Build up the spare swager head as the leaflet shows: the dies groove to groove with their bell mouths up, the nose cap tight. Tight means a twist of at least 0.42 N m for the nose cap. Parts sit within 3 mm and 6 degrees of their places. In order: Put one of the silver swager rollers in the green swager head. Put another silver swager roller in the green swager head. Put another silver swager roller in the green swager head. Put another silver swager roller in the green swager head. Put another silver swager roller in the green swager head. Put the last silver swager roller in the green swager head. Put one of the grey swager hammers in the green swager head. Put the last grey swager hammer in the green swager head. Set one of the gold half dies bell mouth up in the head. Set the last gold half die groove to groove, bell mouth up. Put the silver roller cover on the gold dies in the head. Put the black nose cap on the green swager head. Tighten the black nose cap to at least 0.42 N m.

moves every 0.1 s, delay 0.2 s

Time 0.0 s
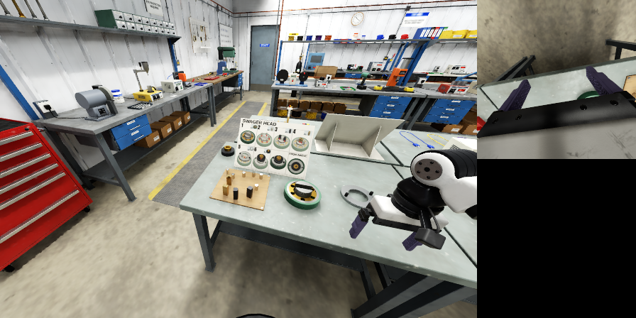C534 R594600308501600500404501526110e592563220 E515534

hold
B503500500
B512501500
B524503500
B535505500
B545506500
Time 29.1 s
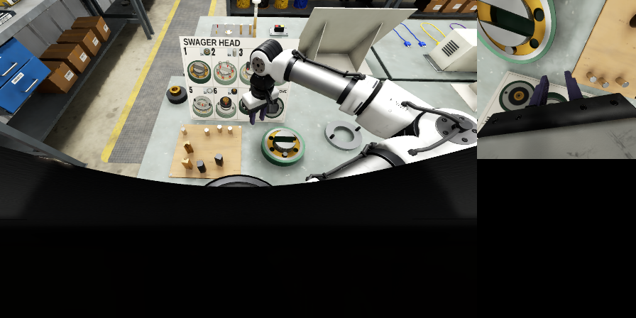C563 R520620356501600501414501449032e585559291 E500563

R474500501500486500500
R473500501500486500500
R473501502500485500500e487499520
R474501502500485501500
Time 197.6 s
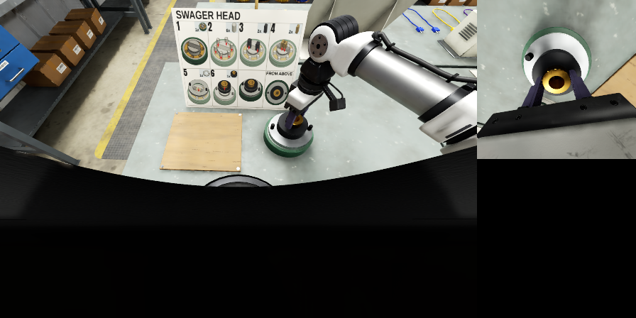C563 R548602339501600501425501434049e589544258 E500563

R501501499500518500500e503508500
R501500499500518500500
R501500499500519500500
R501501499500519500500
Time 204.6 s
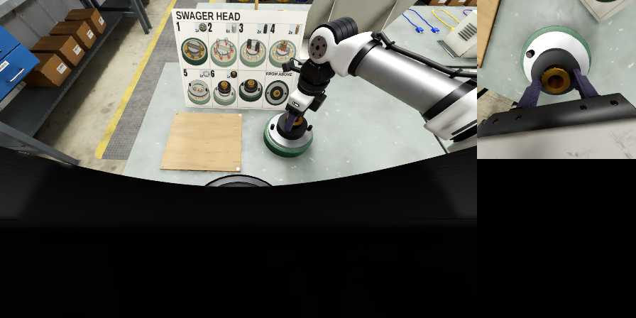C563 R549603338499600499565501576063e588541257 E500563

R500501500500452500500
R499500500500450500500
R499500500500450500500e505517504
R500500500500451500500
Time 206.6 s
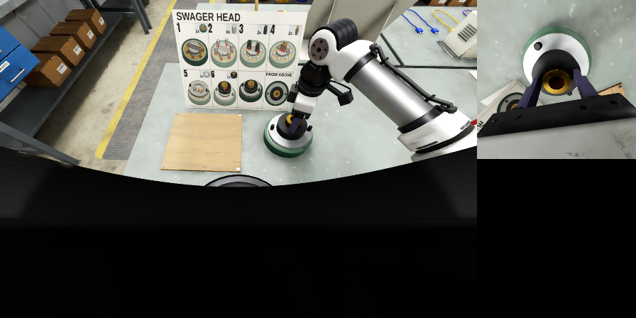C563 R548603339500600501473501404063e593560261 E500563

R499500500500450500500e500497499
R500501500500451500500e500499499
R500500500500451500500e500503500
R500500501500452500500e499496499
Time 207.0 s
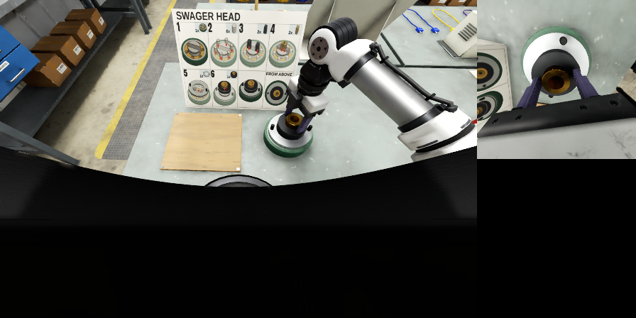C563 R547603339499600501546501411063e592559261 E500563

R500500500500458500500e500496499
R500499499500468500500
R500501500500482500500
hold
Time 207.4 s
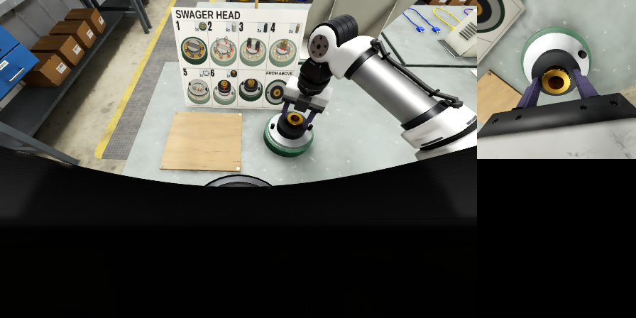C563 R548602338499600500592501461063e592558261 E500563

R500500500
hold
hold
hold
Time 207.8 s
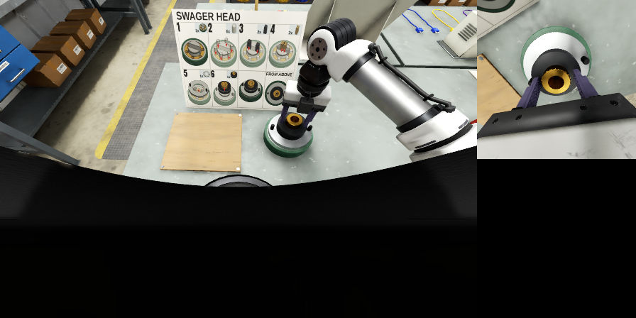C563 R548603338499600500597501477063e593560262 E500563

R500500500500500500460
R500500500500500500460
R500500500500500500460
hold
R500500500500500500460
R500500500500500500490
R500500500500500500490
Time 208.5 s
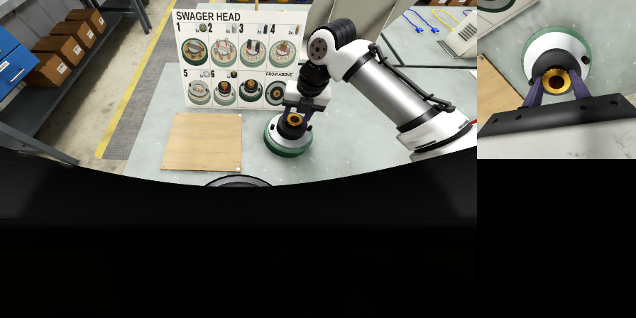C563 R548603338499600500597501477049e593560262 E500563

R500500500500500500490
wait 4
R500499500500508500500
R501499500500515500500e499493497
R501499500500518500500
R501499500500519500500
R501499500500519500500
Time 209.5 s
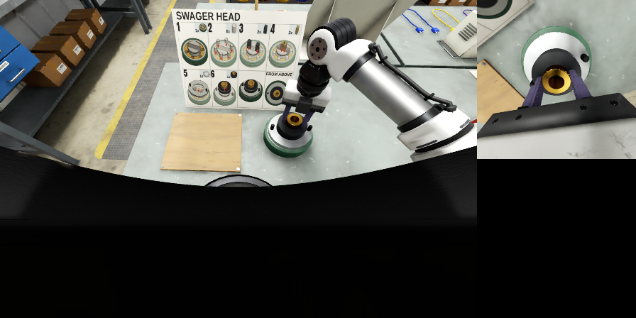C563 R547603338499600500594501466049e592559261 E500563

R501499500500518500500e499492498
R501499500500511500500
hold
hold
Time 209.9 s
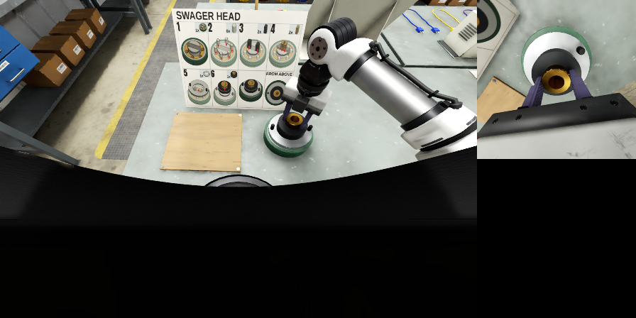C563 R547603338499600500581501442049e592556261 E500563

R501499500500508500500
R501499500500516500500
R501499500500519500500
R501499500500519500500e498491497
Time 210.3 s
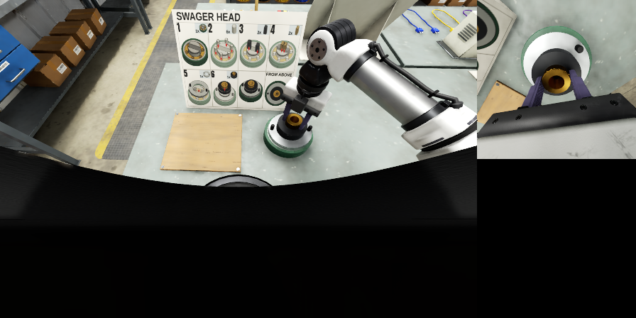C563 R547603339499600500577501436049e592556261 E500563

R501499500500519500500
R501499499500518500500
R501499499500511500500
hold
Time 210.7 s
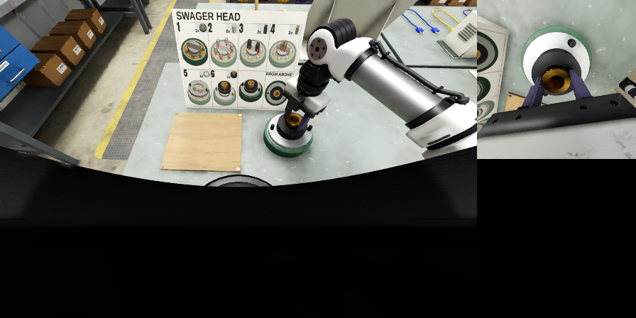C563 R547603339499600501556501417049e591553260 E500563

hold
R501499499500508500500
R501499500500516500500e498492497
R501499500500519500500
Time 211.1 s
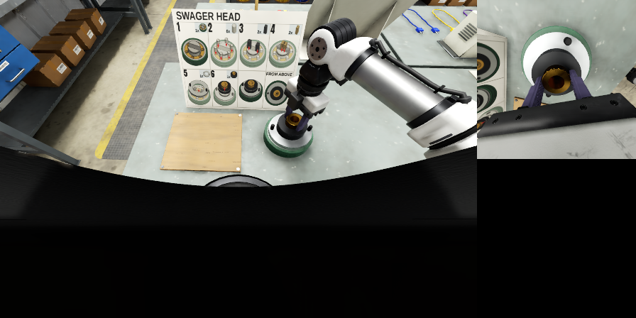C563 R547603339499600501548501412049e591552260 E500563

R501499500500519500500
R501499500500519500500
R501499500500517500500
R501499500500511500500e498493498
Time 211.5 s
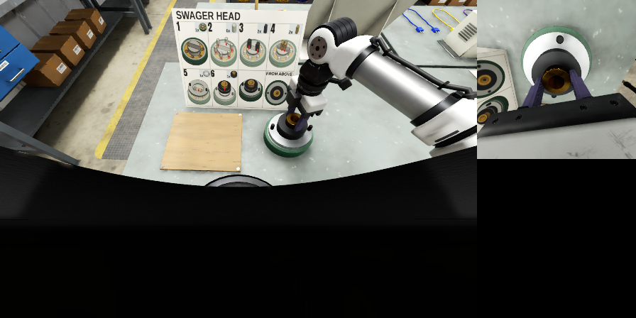C563 R547603339499600501524501403049e590549259 E500563

hold
hold
R501499500500508500500
R501499500500516500500
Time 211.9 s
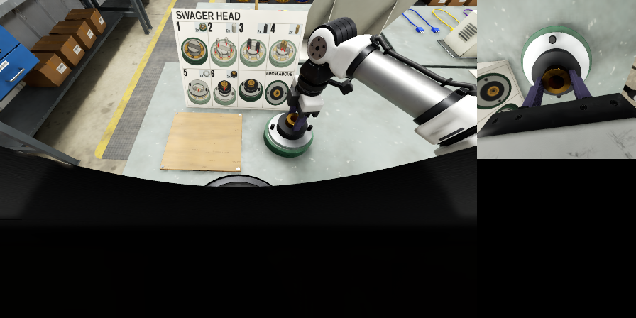C563 R547603339499600501508501400049e590547259 E500563

R501499499500519500500
R501499499500519500500e497491497
R501499499500518500500
R501499499500517500500e500500499
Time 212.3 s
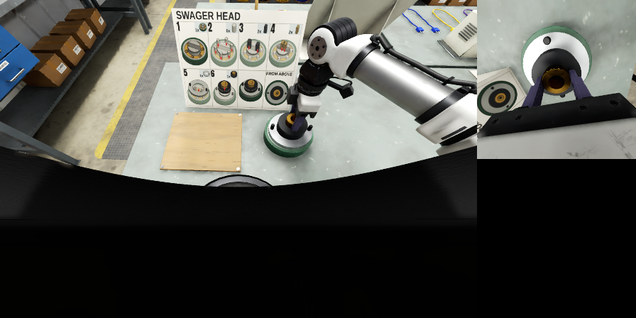C563 R547603339500600501490501401049e589545258 E500563

R501499499500511500500
hold
R501499499500501500500
hold
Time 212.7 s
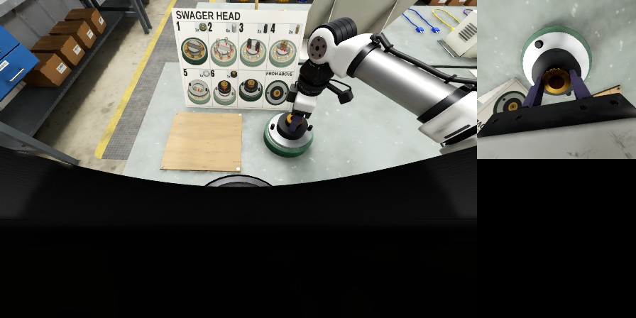C563 R547603339500600501467501405049e589544258 E500563

R501499499500502500500
R501499499500508500500
R501499499500515500500
R501498499500518500500e501503500
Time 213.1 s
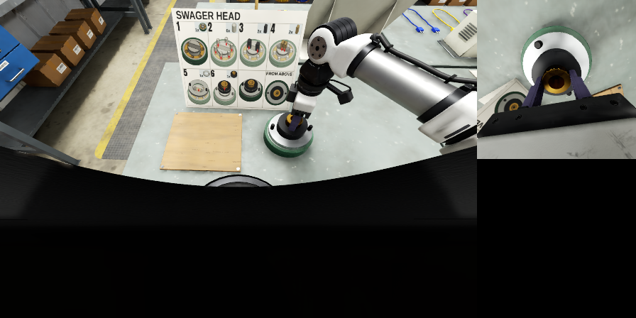C563 R547603339500600501466501406049e589544258 E500563

R501498499500519500500e504510501
R501498499500519500500
R501498499500517500500
R501498499500511500500
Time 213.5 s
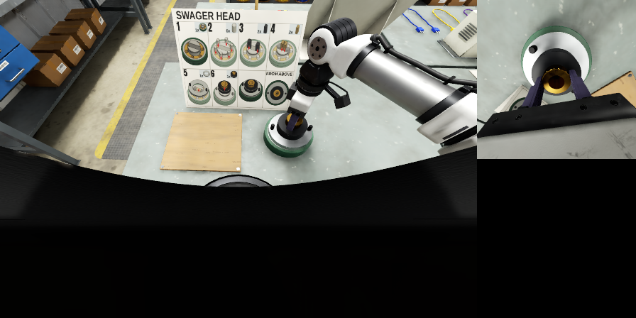C563 R548603339500600501444501417049e589546258 E500563

hold
hold
R501498499500508500500
R501499499500516500500
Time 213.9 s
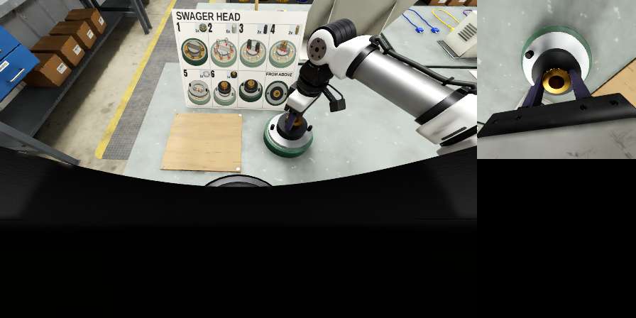C563 R548603339500600501431501427049e589545258 E500563

R501499499500518500500
R501499499500518500500e500500499
R501499499500519500500e502508501
R501499499500518500500
